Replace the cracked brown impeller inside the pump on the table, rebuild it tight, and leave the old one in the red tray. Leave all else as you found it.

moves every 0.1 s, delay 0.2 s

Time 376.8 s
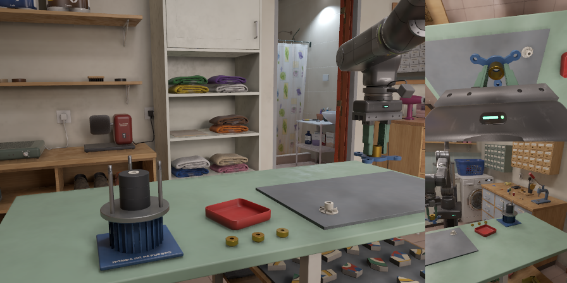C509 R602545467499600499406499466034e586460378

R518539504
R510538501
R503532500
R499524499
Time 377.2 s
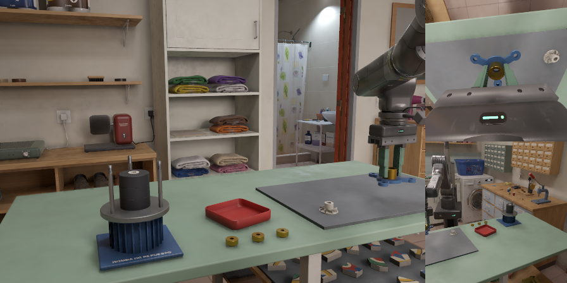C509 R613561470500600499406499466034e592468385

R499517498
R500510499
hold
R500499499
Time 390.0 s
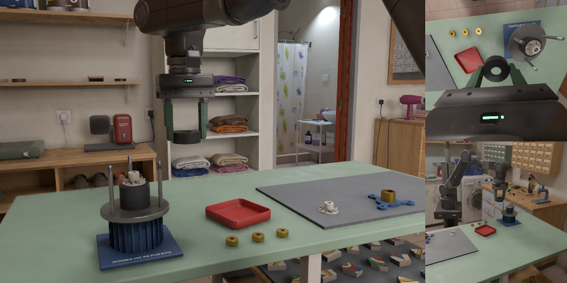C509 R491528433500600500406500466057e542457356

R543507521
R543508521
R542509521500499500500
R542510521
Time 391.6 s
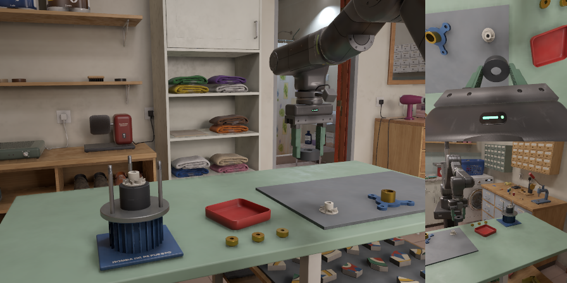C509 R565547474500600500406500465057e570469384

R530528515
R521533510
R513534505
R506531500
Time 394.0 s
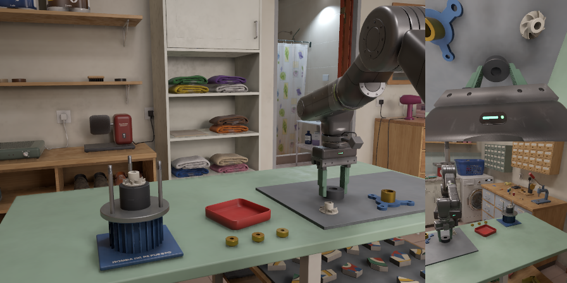C509 R581575483500600500406500465057e576483396

R500503499
R500503498
R500503498
R500499499
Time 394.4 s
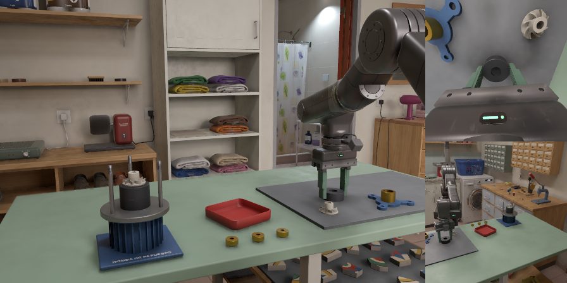C509 R581576483500600500406500465057e576484396

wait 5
R501499499500500500515
R501499499500500500511
hold
hold
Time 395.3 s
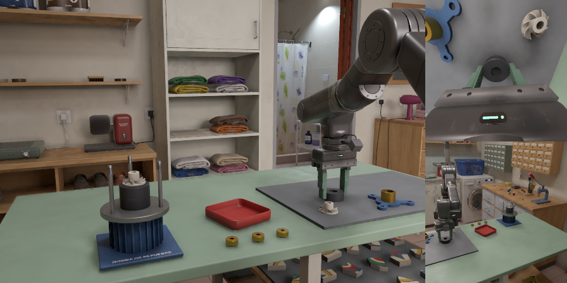C509 R581576483500600500406500465057e576484396

hold
R500494499
R500487499
R500477499
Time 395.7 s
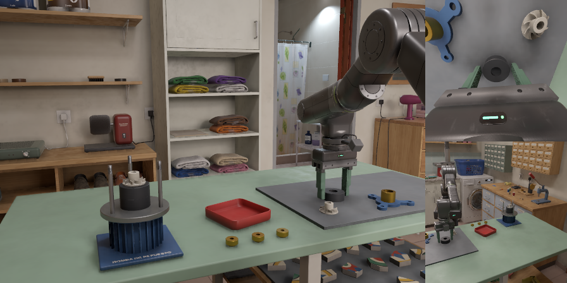C509 R581576483500600500406500465068e576484396

R500467499
R496460497
R489456494500500500496
R478461488
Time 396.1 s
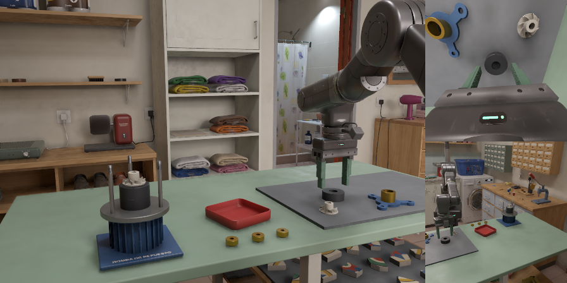C509 R581564483500600500406500465068e576478393

R467471481500500500495
R460479477500500500496
R458484477
R458486477500501501495
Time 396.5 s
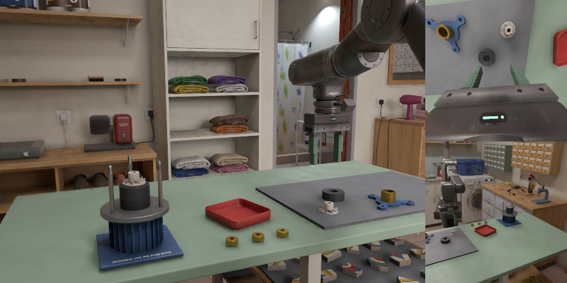C509 R572550478500600500406500465063e572471387

R457486476
R458485475500500500495
R459486474
R459486473499500500496
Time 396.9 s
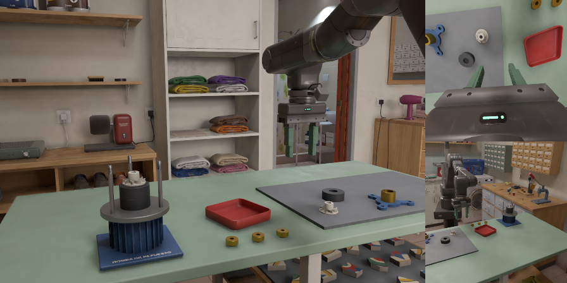C509 R550543466500600500406500466050e563462375

R458486474
R458486475500500501495
R458486475
R458486475500500500496
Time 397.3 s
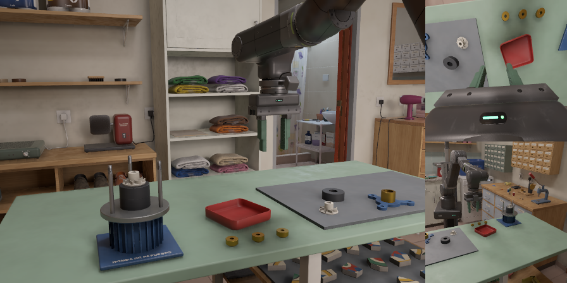C509 R531537455500600500406500466041e556457366

R459486475
R458488475500500501496
R457489476500500501495
R457491476
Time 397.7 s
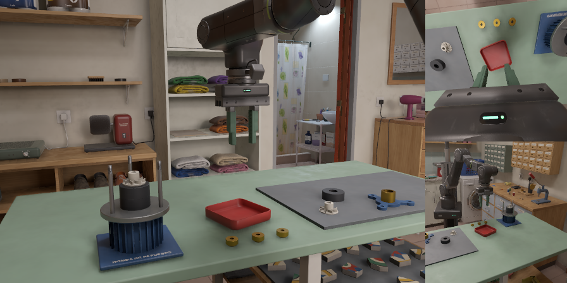C509 R512531444500600500406500466033e549455359

R457493475
R457494475
R457494476
R457496476
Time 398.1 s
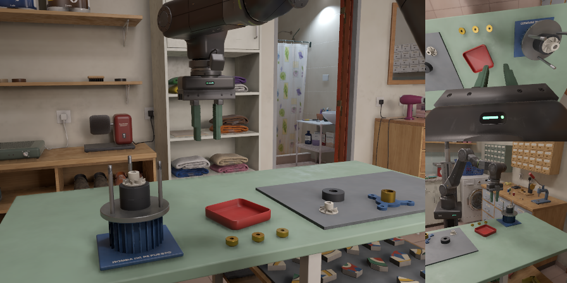C509 R492528433500600500406500466032e540456354

R456499475
R458502476
R462503480
R474511486
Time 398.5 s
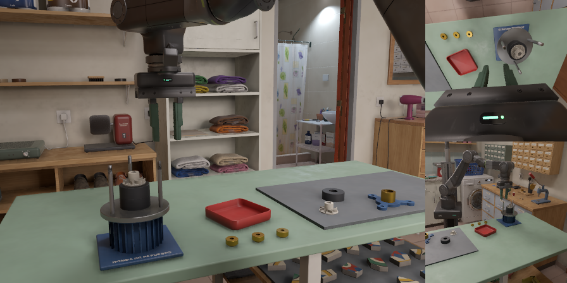C509 R475527424500600500406500466032e533459352

R488520492
R497520497
R499514499
R500506499
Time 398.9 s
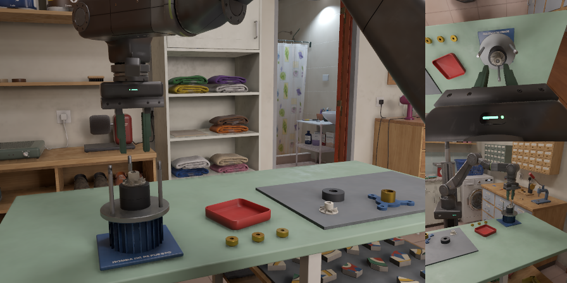C509 R462534417500600500406500466032e526464350

hold
R501499499
hold
R501500499500500500503
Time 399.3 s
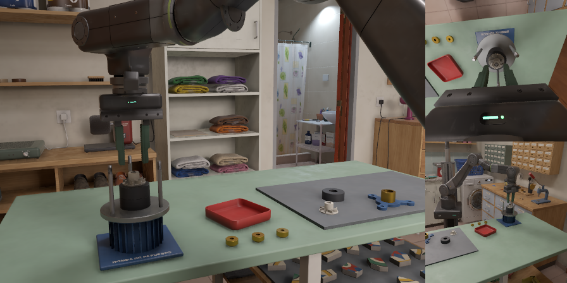C509 R462537417500600500406500466032e526464350

R501502499
R501506499
R501509499
R500509499500500500495
R500509499
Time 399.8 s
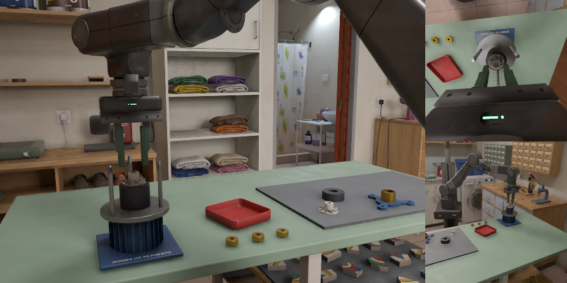C509 R462539417500600500406500466035e525465351

R501510498
R501507498
hold
hold
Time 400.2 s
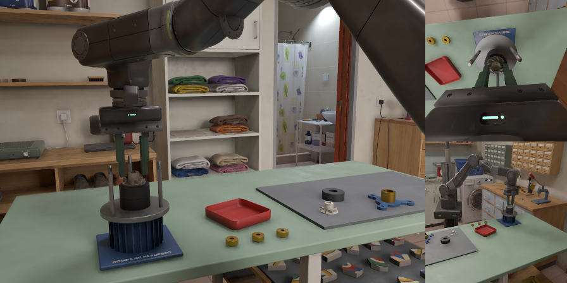C509 R462544417500600500406500466030e524466351

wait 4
R502498500
hold
hold
hold
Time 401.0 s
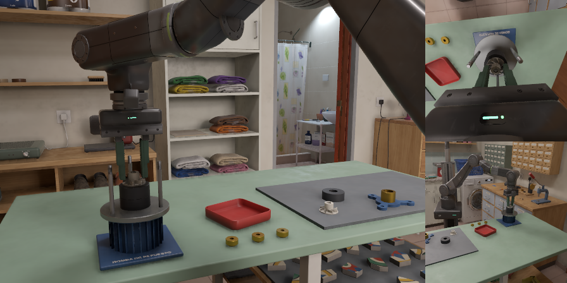C509 R462544417500600500406500466030e524466351

R501499499500500500496
hold
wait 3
R501499498500500500496
hold
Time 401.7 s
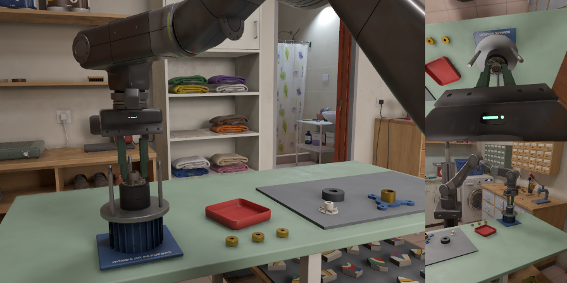C509 R462544417500600500406500466026e524466351

R501499499500500500496
hold
R501499499500500500496
R501499499
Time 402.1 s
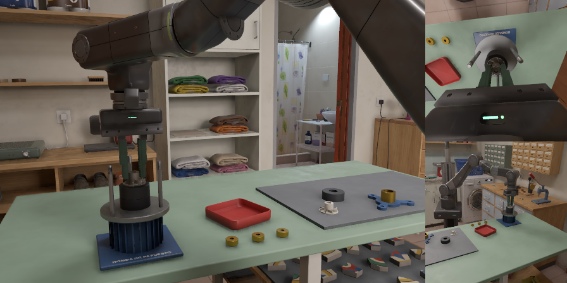C509 R462544417500600500406500466020e524466351

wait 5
R501498499
R501496499
R501494499
R501493499
R501493499
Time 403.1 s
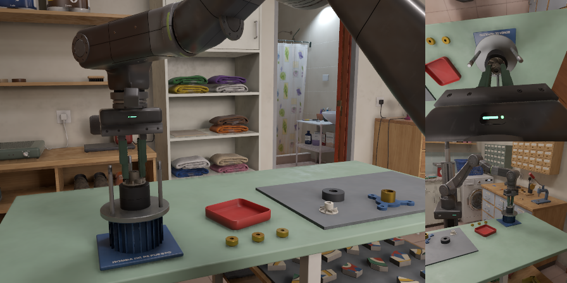C509 R462543417500600500406500466020e524466351

R501494499
R501494499
R501494499
R501494499
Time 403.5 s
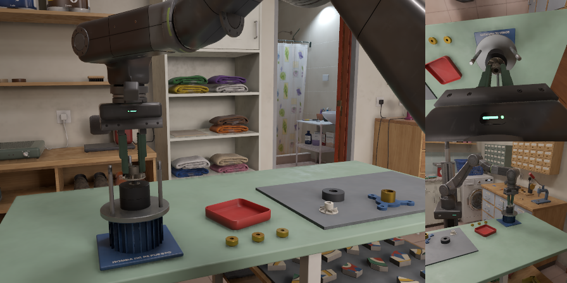C509 R462540417500600500406500466020e525465351

R501493499
R501493499
R501494499
R501494499
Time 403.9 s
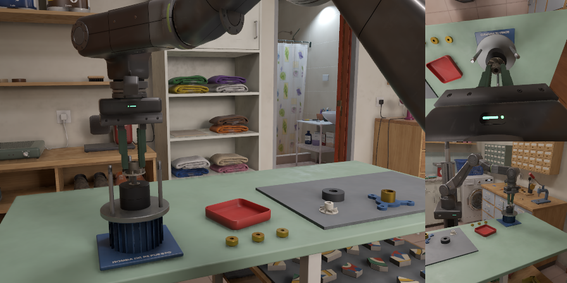C509 R462538417500600500406500466020e525465350

R501494499
hold
hold
R501492499
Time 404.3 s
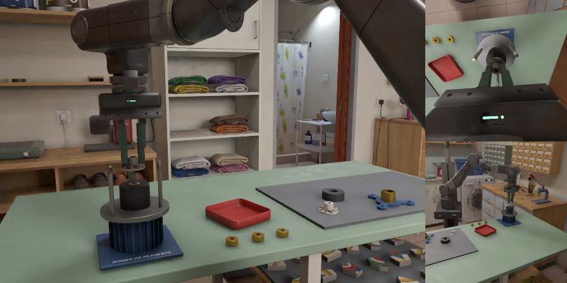C509 R462536417500600500406500466020e525465350

R502484499
R507477502
R514476506
R527485513
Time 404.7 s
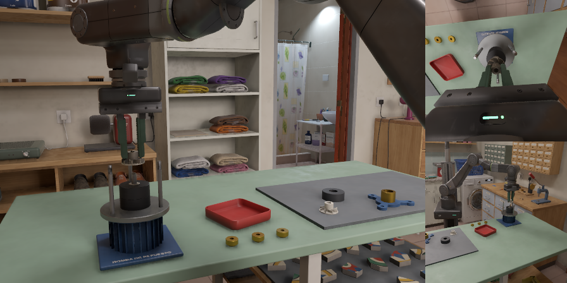C509 R462531417500600500406500466020e526464350

R538497519
R543502522
R544503521
R545504520
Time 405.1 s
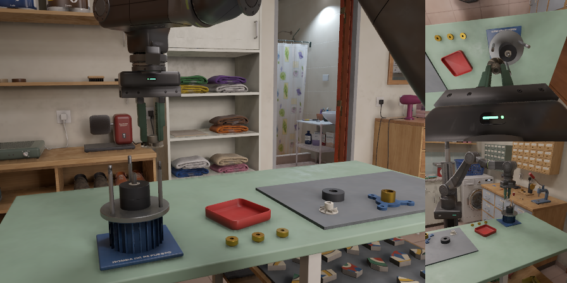C509 R473527423500600500406500466020e532460352

R545504520
R545504520
R547504519
R548505517
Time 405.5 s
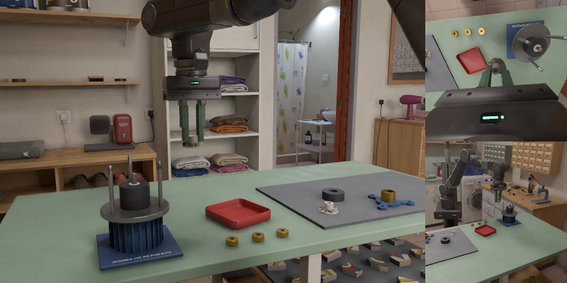C509 R495529434500600500406500466020e544456356

R548507515
R547509511
R547511509
R548511507
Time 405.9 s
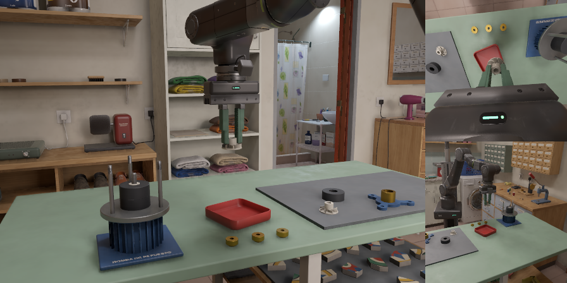C509 R516532442500600500406500466020e553453359

R548511506
R548510507
R547510508
R547511508
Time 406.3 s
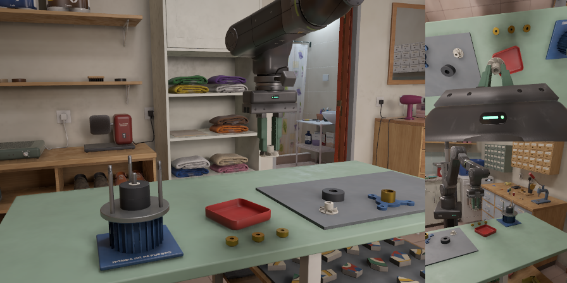C509 R537538446500600500406500466020e562451361

R547511507
R546511507
R546511507
R547513508500500500500
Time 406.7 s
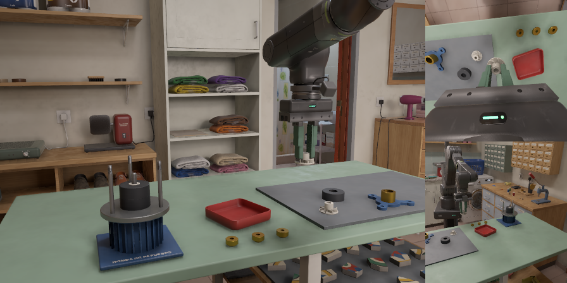C509 R558543450500600500406500466020e570452364

R547515508
R544520507
R538525506
R527533504
